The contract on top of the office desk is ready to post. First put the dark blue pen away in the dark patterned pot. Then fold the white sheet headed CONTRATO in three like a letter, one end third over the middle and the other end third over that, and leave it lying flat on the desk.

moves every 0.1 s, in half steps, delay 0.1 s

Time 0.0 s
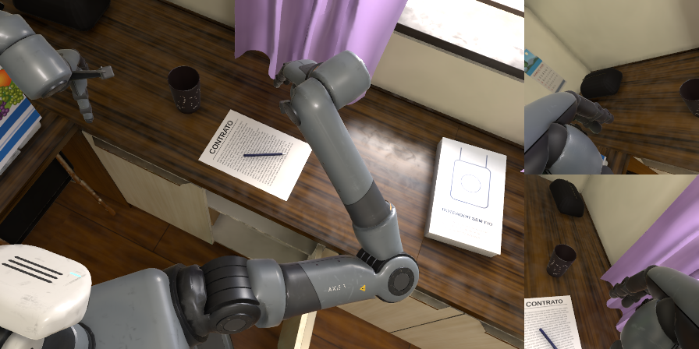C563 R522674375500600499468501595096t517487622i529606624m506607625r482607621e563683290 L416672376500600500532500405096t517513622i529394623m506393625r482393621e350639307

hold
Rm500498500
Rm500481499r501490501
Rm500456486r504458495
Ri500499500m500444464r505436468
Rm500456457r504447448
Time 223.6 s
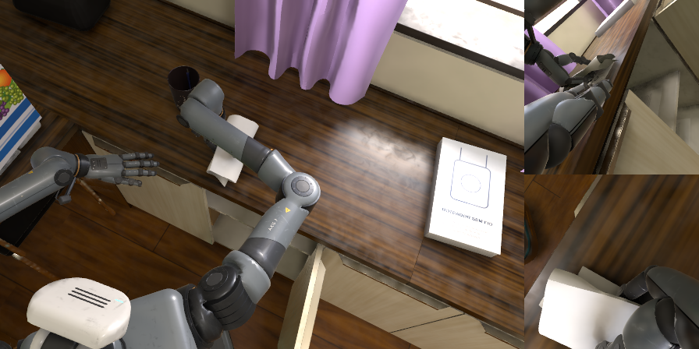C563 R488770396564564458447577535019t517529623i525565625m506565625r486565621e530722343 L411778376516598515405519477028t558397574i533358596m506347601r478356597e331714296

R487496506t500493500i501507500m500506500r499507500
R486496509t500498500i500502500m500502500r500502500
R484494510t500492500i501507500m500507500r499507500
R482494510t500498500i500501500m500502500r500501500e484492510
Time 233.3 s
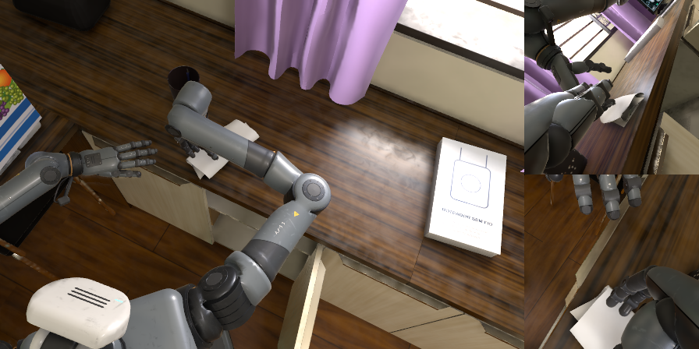C563 R472757388547583470431556545073t516502623i528591625m506591624r483592621e538715337 L415767380537588530411543483028t558397574i533358596m506347601r478356597e328721291

R548506475
R530508483
hold
hold
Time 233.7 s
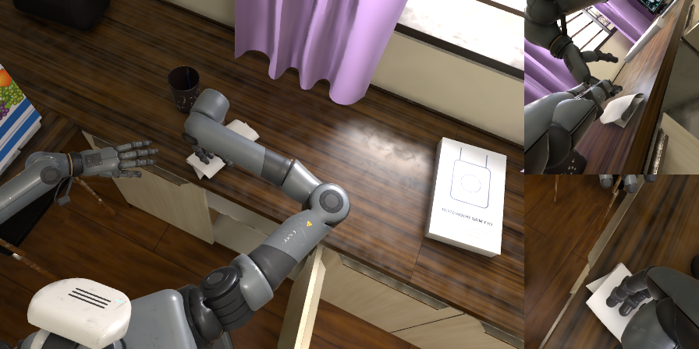C563 R481757383547583470431556545073t516502623i528591625m506591624r483592621e544712332 L416767380537588530411543483028t558397574i533358596m506347601r478356597e328721291

hold
R522504516500506500500
R545508531500512500500
R559510541500516500500 L500500500
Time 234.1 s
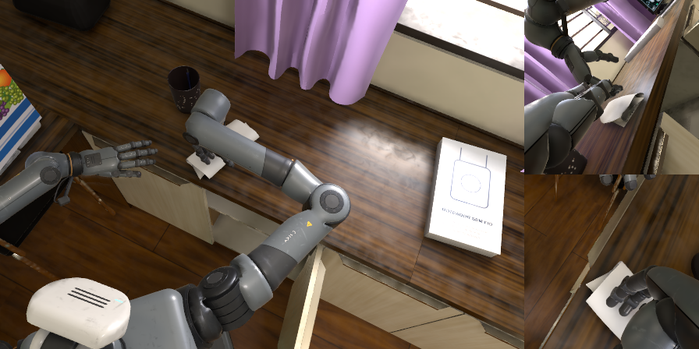C563 R482758384546583468432556546073t516502623i528591625m506591624r483592621e545712331 L415767380537588530411543483028t558397574i533358596m506347601r478356597e328721291

R560514545500514500500
R547518539500512500500
R532520525502508499500
R517520511
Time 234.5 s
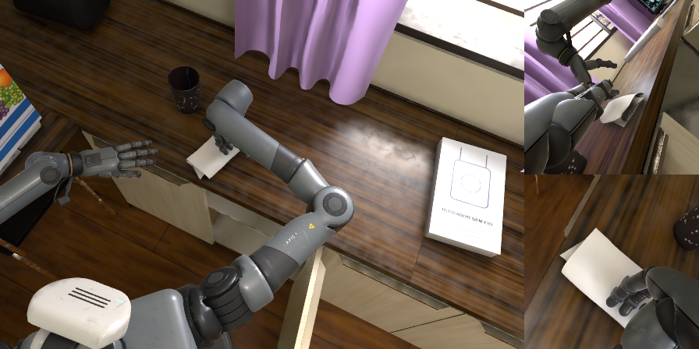C563 R495761394542583463437556554073t516502623i528591625m506591624r483592621e546712329 L415767380537588530411543483028t558397574i533358596m506347601r478356597e328721291

R505520502
R506520494
R511520488
R513518487
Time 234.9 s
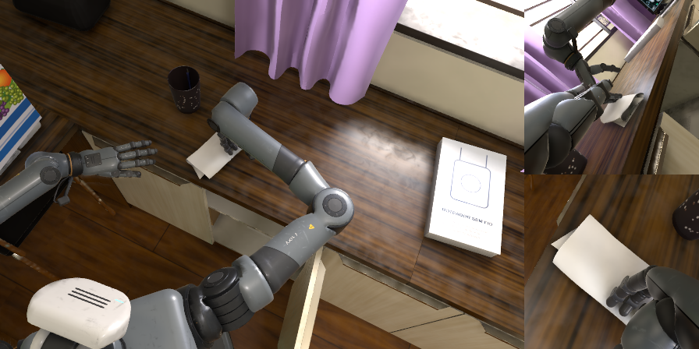C563 R497766394542583463438556555073t516502623i528591625m506591624r483591621e547712328 L415767380537588530411543483028t558397574i533358596m506347601r478356597e328721291

R509518490
R505522496i500501499
R502524499r500504500
R502520499m500502501r500505500
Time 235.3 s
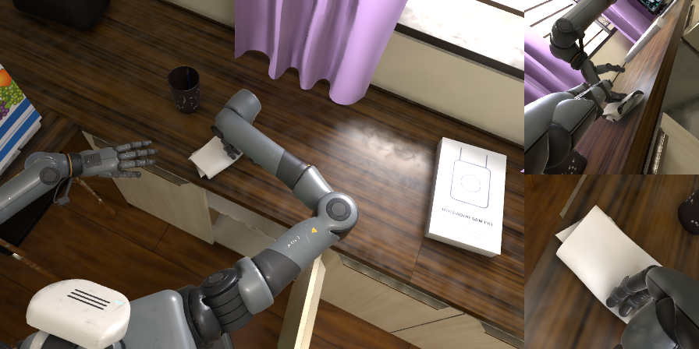C563 R499768392542583464438555555072t516502623i528590625m506590624r484588621e548712326 L415767380537588530411543483028t558397574i533358596m506347601r478356597e328721291

Rr499506500
Rr499507499
Rr499507499
Rr499507499
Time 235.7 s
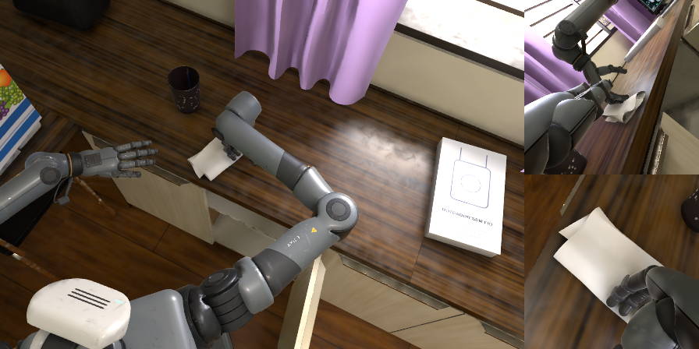C563 R499770392542583464438555555073t516502624i528591624m506592625r484590621e548712326 L415767380537588530411543483028t558397574i533358596m506347601r478356597e328721291

hold
Ri500502500r499506500
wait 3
Ri500502501
hold
hold
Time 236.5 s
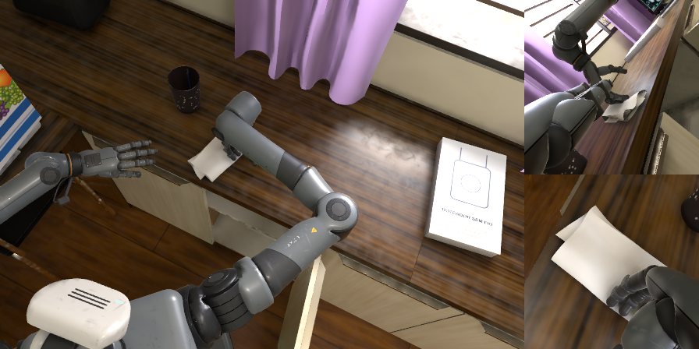C563 R499770392542583464438555555073t516502624i528592625m506592625r483592621e548712326 L415767380537588530411543483028t558397574i533358596m506347601r478356597e328721291

hold
Ri500500499r500504500
hold
R500500500r500503500
R499490498i500499500
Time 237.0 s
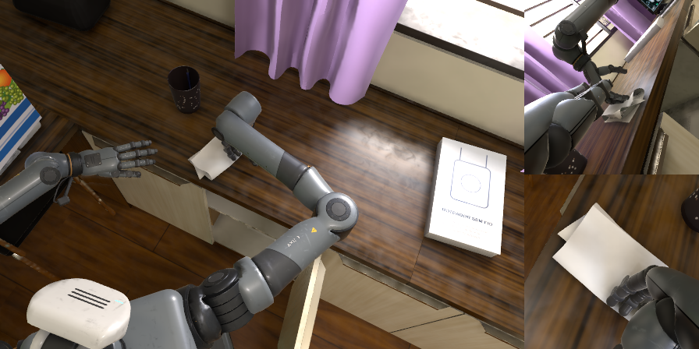C563 R499770392542583464438555555074t516502623i528592625m506592625r483593621e548712326 L415767380537588530411543483028t558397574i533358596m506347601r478356597e328721291

R496482501
R493480504r500498500
R490480508r500497500
R485478512r500497500
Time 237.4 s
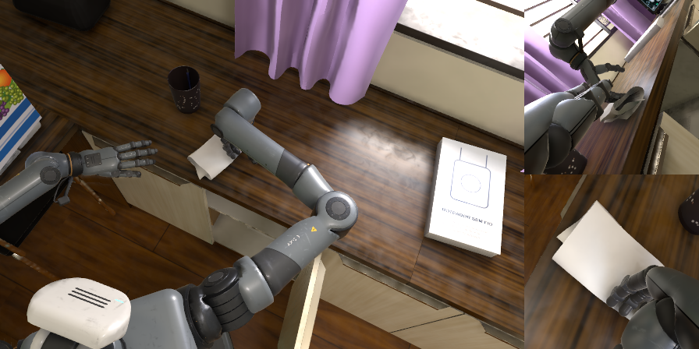C563 R498767393542583464438556555073t516502623i528591625m506592625r483594621e547712328 L415767380537588530411543483028t558397574i533358596m506347601r478356597e328721291

R489474512r500498500
R499470511
R512472515
R524478526
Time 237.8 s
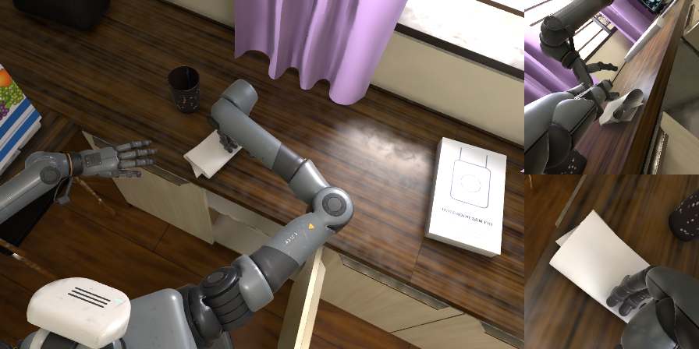C563 R497761395542583464438556555073t516502623i528591625m506592625r483592621e546712330 L415767380537588530411543483028t558397574i533358596m506347601r478356597e328721291

R531486536
R537494540
R529500530
R513500513
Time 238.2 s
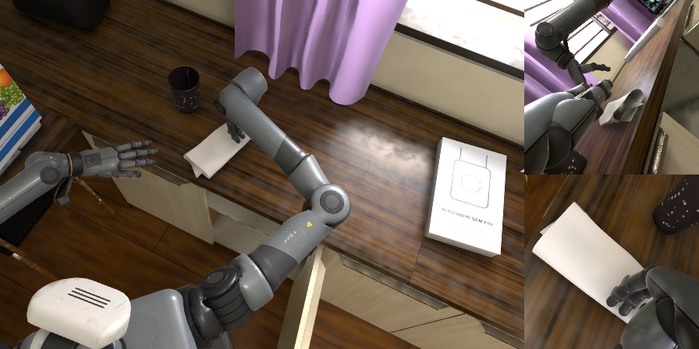C563 R504758403542583463438556555073t516502623i528591625m506592625r483592621e544712332 L415767380537588530411543483028t558397574i533358596m506347601r478356597e328721291

hold
hold
R496500495
R473500477
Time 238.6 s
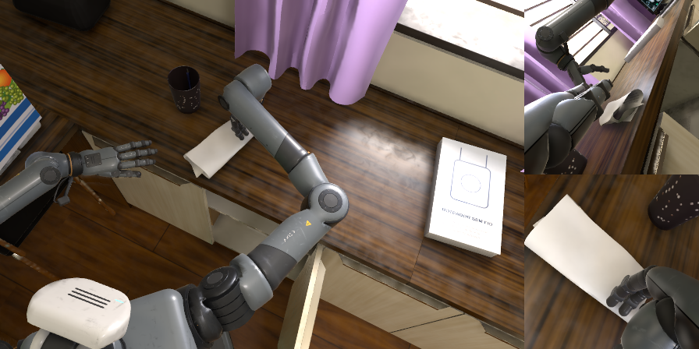C563 R505758404542583464438556555073t516502623i528591625m506592625r483592621e543712332 L415767380537588530411543483028t558397574i533358596m506347601r478356597e328721291

R448500454e509492490
R436500435e513484487
R434500425e512486485
R439502426498502501500
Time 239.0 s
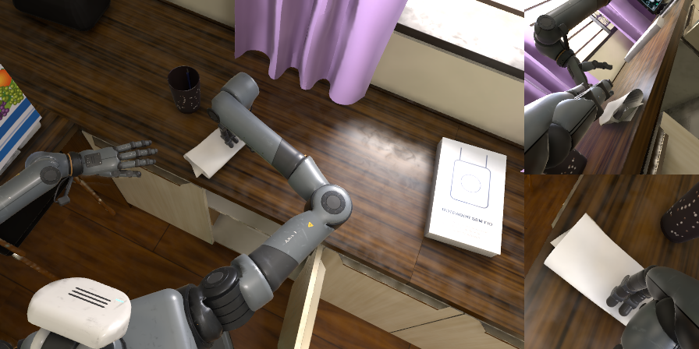C563 R493758393543583464438556555073t516502623i528591625m506592625r483592621e546710329 L415767380537588530411543483028t558397574i533358596m506347601r478356597e328721291

R448504433
R462510452
R475516471
R488518485
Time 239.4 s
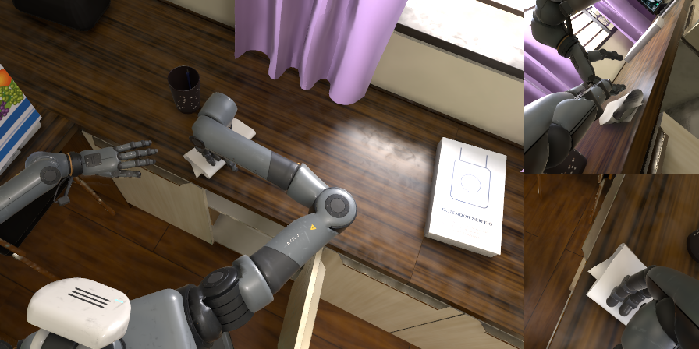C563 R483760380543583463438556555073t516502623i528591625m506592625r483592621e547710328 L415767380537588530411543483028t558397574i533358596m506347601r478356597e328721291

R498520494
R506518494
R511514490
R513514489
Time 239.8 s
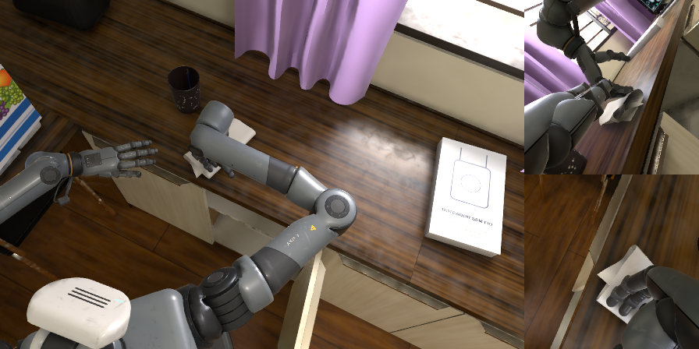C563 R483764379542583463438556555073t516502623i528591625m506592625r483592621e548711327 L415767380537588530411543483028t558397574i533358596m506347601r478356597e328721291

R511514490
R510516492
R509514495
R505510496
